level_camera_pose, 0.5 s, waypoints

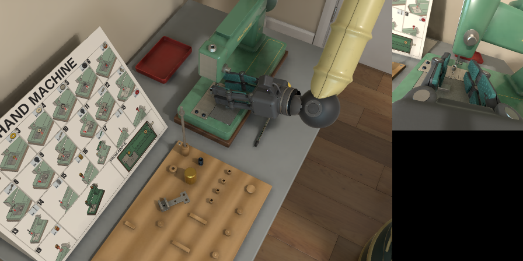R 66 753 650, -83 27 49, 51 0 86, 42. Base. Camera 840, -1 82 57, 100 1 0
R517688412417527549551500586042 B500500500

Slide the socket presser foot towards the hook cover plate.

R513690415417527548550500587036
